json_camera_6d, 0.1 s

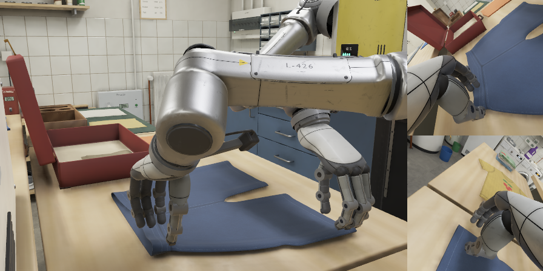R 225 128 618, 1 97 23, 41 21 -89, 41, tips 14 22 134, 25 79 135, 6 79 135, -11 80 131. L -60 140 577, -3 95 31, 52 28 -81, 41, tips 14 -22 134, 25 -79 135, 6 -80 135, -11 -80 131. Base. Camera 311, -1 -97 -23
{"right": {"position": [0.225, 0.128, 0.618], "rotation": [0.911, -0.100, 0.399, 0.412, 0.208, -0.887], "gripper": 0.041, "thumb": [0.014, 0.022, 0.134], "index": [0.025, 0.079, 0.135], "middle": [0.006, 0.079, 0.135], "ring": [-0.011, 0.080, 0.131]}, "left": {"position": [-0.060, 0.140, 0.577], "rotation": [0.854, -0.135, 0.502, 0.519, 0.278, -0.808], "gripper": 0.041, "thumb": [0.014, -0.022, 0.134], "index": [0.025, -0.079, 0.135], "middle": [0.006, -0.080, 0.135], "ring": [-0.011, -0.080, 0.131]}, "base": [0.000, 0.000, 0.000]}

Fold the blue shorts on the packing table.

{"right": {"position": [0.224, 0.128, 0.619], "rotation": [0.912, -0.100, 0.399, 0.411, 0.207, -0.888], "gripper": 0.040, "thumb": [0.014, 0.022, 0.135], "index": [0.025, 0.080, 0.135], "middle": [0.006, 0.079, 0.135], "ring": [-0.011, 0.080, 0.131]}, "left": {"position": [-0.060, 0.139, 0.577], "rotation": [0.854, -0.135, 0.502, 0.520, 0.277, -0.808], "gripper": 0.041, "thumb": [0.014, -0.022, 0.135], "index": [0.025, -0.080, 0.135], "middle": [0.006, -0.080, 0.135], "ring": [-0.011, -0.080, 0.131]}, "base": [0.000, 0.000, -0.001]}
